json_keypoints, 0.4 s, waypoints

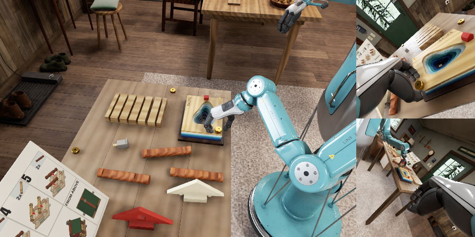R 340 -414 203, 16 30 -94, 47 81 34, 12, tips 16 33 125, 21 60 126, 4 60 125. L 459 181 73, 1 0 -100, -89 -46 -1, 37, tips 15 -20 124, 24 -73 125, 6 -73 125. Base. Camera 354 795 748, 27 -64 -72, -92 -40 1
{"right": {"points": [320.3, -449.7, 316.1, 332.6, -427.1, 197.8, 347.6, -401.2, 208.6], "thumb": [15.5, 33.4, 124.7], "index": [21.1, 60.4, 125.9], "middle": [3.8, 60.0, 125.5]}, "left": {"points": [457.4, 180.8, 192.6, 433.2, 167.9, 72.3, 483.9, 194.5, 72.9], "thumb": [14.7, -20.5, 124.1], "index": [23.7, -72.7, 125.1], "middle": [6.0, -72.6, 125.1]}, "base": [0.0, 0.0, 0.000]}

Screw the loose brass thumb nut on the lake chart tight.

{"right": {"points": [320.2, -448.1, 316.7, 332.7, -426.3, 198.3, 347.2, -400.7, 208.7], "thumb": [16.7, 34.8, 123.7], "index": [21.1, 60.8, 125.8], "middle": [3.1, 59.9, 125.6]}, "left": {"points": [456.0, 180.4, 191.8, 433.1, 169.5, 71.5, 480.1, 193.3, 72.0], "thumb": [14.7, -25.0, 124.1], "index": [23.6, -68.7, 125.1], "middle": [6.0, -68.1, 125.0]}, "base": [0.5, 0.4, 0.000]}
